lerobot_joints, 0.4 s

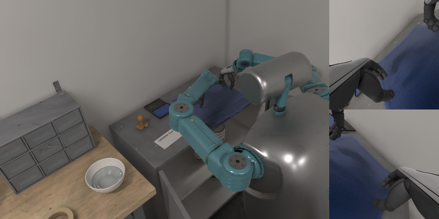R joints 87 55 -58 102 56 -81 43, 636 -301 847, -1 0 -100, 100 -4 -1, 40, tips 15 19 124, 21 74 125, 4 74 125. L joints 114 -3 -94 70 61 -76 74, 645 -79 848, 0 0 -100, -100 5 0, 40, tips 15 -19 124, 21 -74 125, 4 -75 125. Torso joints 128. Camera -230 709 1735, 66 -44 -61, -63 -77 -12
{"right_j1.pos": 87.0, "right_j2.pos": 54.7, "right_j3.pos": -57.6, "right_j4.pos": 102.3, "right_j5.pos": 55.6, "right_j6.pos": -80.5, "right_j7.pos": 43.3, "right_grip.pos": 42, "right_thumb_x.pos": 15.2, "right_thumb_y.pos": 19.2, "right_thumb_z.pos": 124.3, "right_index_x.pos": 20.9, "right_index_y.pos": 74.0, "right_index_z.pos": 125.3, "right_middle_x.pos": 4.0, "right_middle_y.pos": 74.5, "right_middle_z.pos": 125.3, "left_j1.pos": 113.5, "left_j2.pos": -2.7, "left_j3.pos": -93.7, "left_j4.pos": 69.7, "left_j5.pos": 61.2, "left_j6.pos": -76.3, "left_j7.pos": 74.4, "left_grip.pos": 42, "left_thumb_x.pos": 15.3, "left_thumb_y.pos": -18.9, "left_thumb_z.pos": 124.0, "left_index_x.pos": 21.1, "left_index_y.pos": -74.1, "left_index_z.pos": 125.0, "left_middle_x.pos": 4.3, "left_middle_y.pos": -74.5, "left_middle_z.pos": 125.0, "t1.pos": 127.9}

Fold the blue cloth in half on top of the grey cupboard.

{"right_j1.pos": 86.1, "right_j2.pos": 53.8, "right_j3.pos": -58.1, "right_j4.pos": 100.9, "right_j5.pos": 54.2, "right_j6.pos": -79.1, "right_j7.pos": 43.2, "right_grip.pos": 42, "right_thumb_x.pos": 15.0, "right_thumb_y.pos": 18.9, "right_thumb_z.pos": 124.2, "right_index_x.pos": 20.9, "right_index_y.pos": 74.8, "right_index_z.pos": 125.2, "right_middle_x.pos": 4.0, "right_middle_y.pos": 75.1, "right_middle_z.pos": 125.3, "left_j1.pos": 112.3, "left_j2.pos": -3.7, "left_j3.pos": -94.2, "left_j4.pos": 67.2, "left_j5.pos": 60.3, "left_j6.pos": -74.9, "left_j7.pos": 73.8, "left_grip.pos": 42, "left_thumb_x.pos": 15.2, "left_thumb_y.pos": -19.0, "left_thumb_z.pos": 123.9, "left_index_x.pos": 21.1, "left_index_y.pos": -74.1, "left_index_z.pos": 125.0, "left_middle_x.pos": 4.3, "left_middle_y.pos": -74.6, "left_middle_z.pos": 125.0, "t1.pos": 127.9}
